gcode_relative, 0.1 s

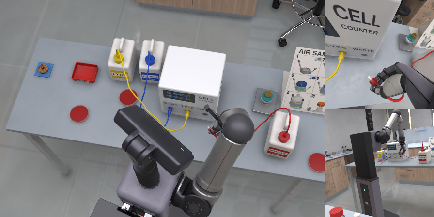R 397 -92 976, -39 44 -81, 77 -33 -55, 10, tips 14 28 105, 17 51 106, 4 50 105, -11 45 102. Base. Camera -214 -244 2538, 36 22 -91, 41 -91 -6

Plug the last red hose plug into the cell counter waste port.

G91 G1 X-2.2 Y2.5 Z-0.9 A0.9 B1.9 C-3.3 S0.0
